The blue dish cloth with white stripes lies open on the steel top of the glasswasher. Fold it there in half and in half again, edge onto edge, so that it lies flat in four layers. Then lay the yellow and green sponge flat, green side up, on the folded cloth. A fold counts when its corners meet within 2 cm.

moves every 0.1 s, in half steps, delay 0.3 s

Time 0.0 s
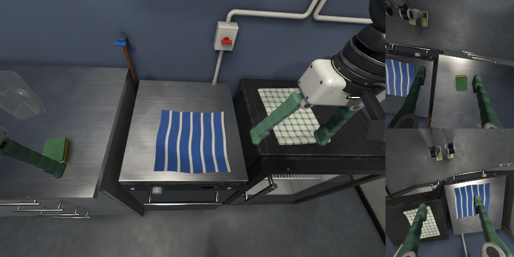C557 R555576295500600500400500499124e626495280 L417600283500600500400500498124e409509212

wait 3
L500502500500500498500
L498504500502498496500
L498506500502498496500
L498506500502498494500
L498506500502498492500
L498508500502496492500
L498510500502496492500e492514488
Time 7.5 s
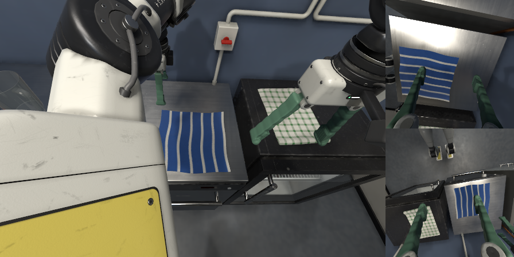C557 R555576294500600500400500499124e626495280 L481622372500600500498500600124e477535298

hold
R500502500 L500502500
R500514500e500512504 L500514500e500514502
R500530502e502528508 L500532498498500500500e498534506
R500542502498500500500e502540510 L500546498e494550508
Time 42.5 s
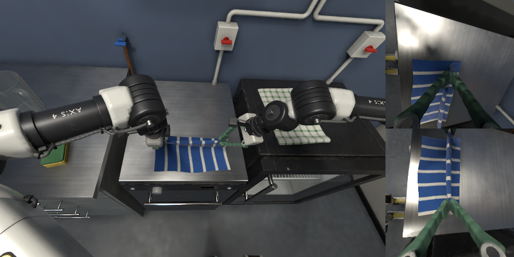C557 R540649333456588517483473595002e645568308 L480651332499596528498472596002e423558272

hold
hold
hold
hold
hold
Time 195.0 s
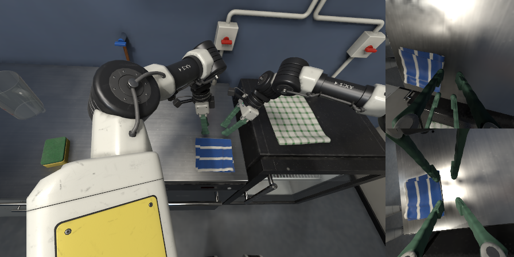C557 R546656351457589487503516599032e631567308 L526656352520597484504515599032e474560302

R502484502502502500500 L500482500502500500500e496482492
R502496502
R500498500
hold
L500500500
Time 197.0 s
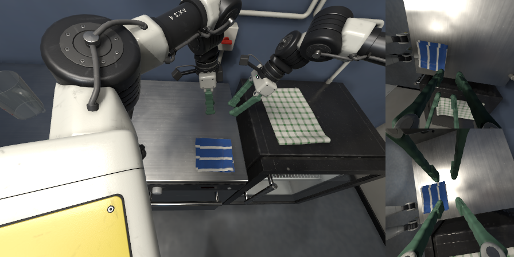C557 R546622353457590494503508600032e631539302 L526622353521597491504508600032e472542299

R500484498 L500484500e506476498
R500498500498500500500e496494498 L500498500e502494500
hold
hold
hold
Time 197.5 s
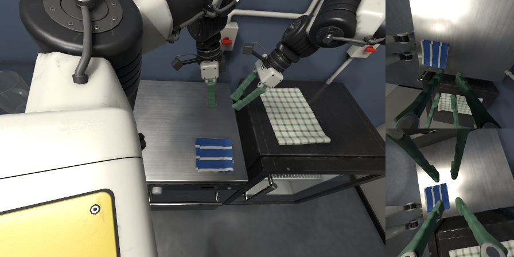C557 R546614352457590494503508600032e630529301 L526614353520598491504508600032e475532298

L500500498
R500498498500500500509 L496500498500498500511
R506498494500502498500 L480498496500496502500e480488494
R510496490502502498518 L464496494500496504523e468476490
R512494486502502498500 L456496489502496504500e462472484
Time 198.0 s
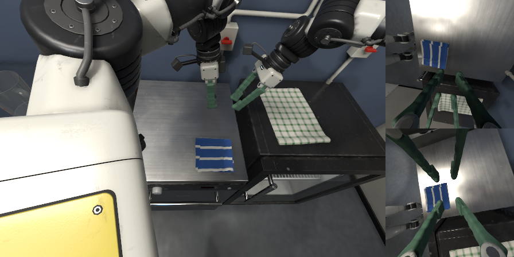C557 R546615352458590493503509600032e629530301 L526615353520598491504508600032e475533298

R514496482500502498513 L454496485502494504521e456476481
R516494484500502498500 L450496485502494504500e458478481
R516494484502500496511 L446496487500496504515e460472480
R518496482 L442496485500496504500e460468476
R520498480500502498511 L438496483502494504515e458470471
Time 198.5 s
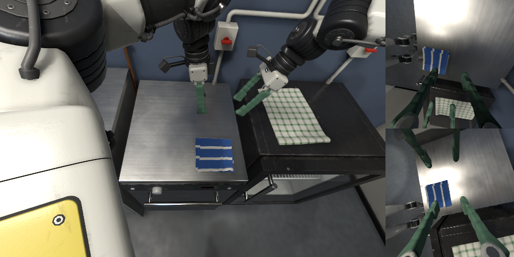C557 R549614349459591495506508599060e634528300 L515614350517598493499507600067e466528294

R520494478500502498500 L436494481502494504500e452478471
R522492478500502496511 L432496479500494504516e450488473
R522490478 L430496479500494504500
R522498474500500496511 L428502477500496504516
R524494476 L426498479502496504500
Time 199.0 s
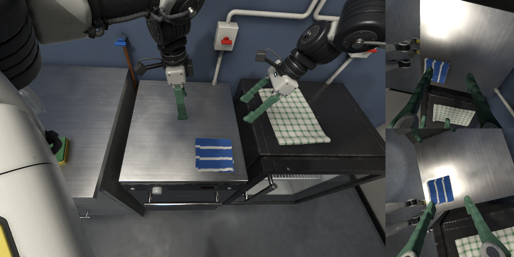C557 R555612344461592496507507600080e642525300 L499613345514599495493506600092e454521287

R524494476500502498511 L422500477500496504515
R524494474500502498500 L418500477500494504500
R524494472500502496511 L418500477500494506500e454496463
R526494472500502496500 L416500477502494506500e458494461
R528494474500502498511 L418500477502496504500e458498461
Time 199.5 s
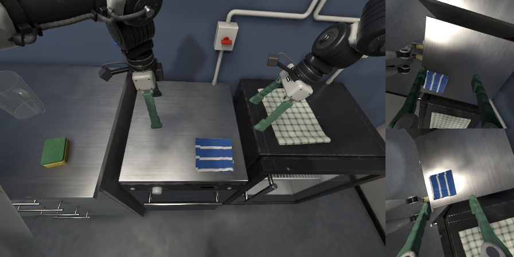C557 R561611337464593498509506599105e650522298 L478613339511599496489505599124e439520279

R530494472500502498500 L418502475500496504500
R528490474500500496500 L418502477500494506500
R528494474500500496500 L416508475500494506500
R526494474 L416508477502494504500
R526494474500502498500 L416510477502494504500e468506464
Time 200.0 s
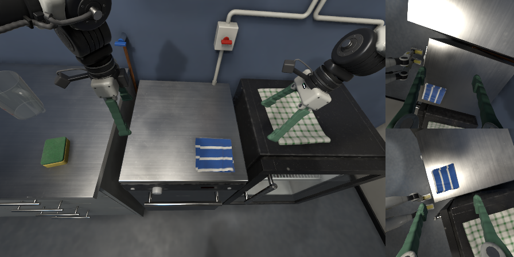C557 R569609329466594499511504599124e659520295 L455613332507600498483503599124e427520268

R526492474500502496500 L416510477500496506500
R526494472500502496500 L418510479500496506500
R524496474 L420512479502494506500
R524498474500500498500 L422516479502494506500
R524498474500502496500 L424520479
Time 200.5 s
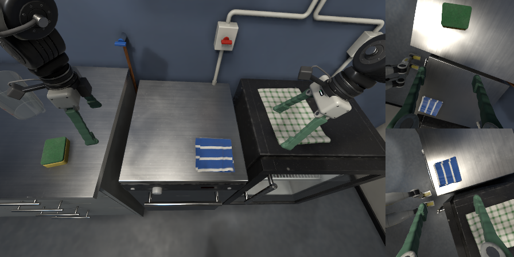C557 R577607322469595501512503599124e667518292 L431616326503600499479501598124e417523258

R524496474500502496500 L428524479500498502500
R522496476 L432528481500498502500e486512482
R522496476500500498500 L438530485e486518486
R522496478500502496500 L446534485e484532488
R520496480500502496500 L452540485
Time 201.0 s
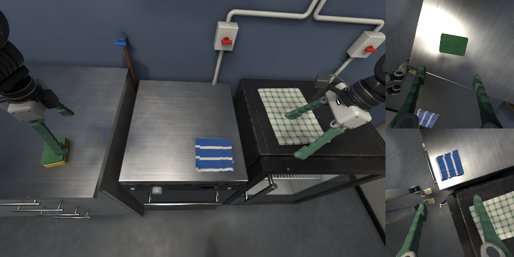C557 R583606315471596502514502599124e673516288 L411621320501600500475500597124e410528250

R520498480500502496500 L458546487
R520494484 L470544494
R520498484500500498500 L480548494
R518500484 L488548498e494532502
R516500484 L494546500
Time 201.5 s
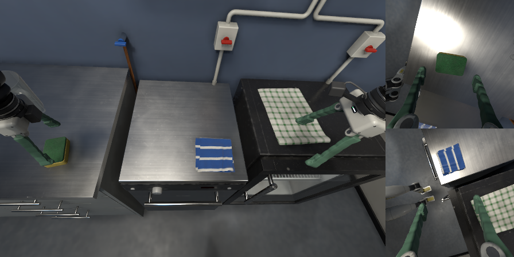C557 R589605310474596504515500599124e679515285 L397632316500600500475500597124e407535247

R512498486 L496544500
R510498488 L498536500
R506498494 L500516500
hold
hold
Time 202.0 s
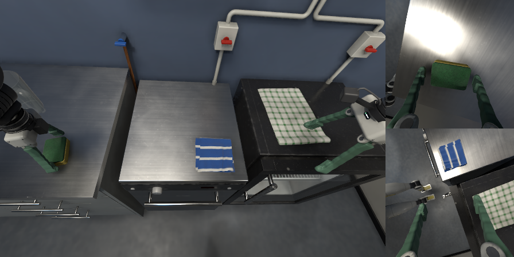C557 R594605305474597504515500599124e683514282 L394645315500600500474500597124e406542248

hold
L500500504500500500484
L498500506500500500472
hold
hold
hold
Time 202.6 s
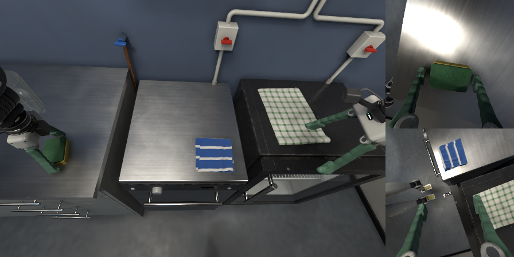C557 R594605305474597504515500599124e684514282 L394646316500600500475500597124e406543249

L500500500500500500491
hold
hold
hold
hold
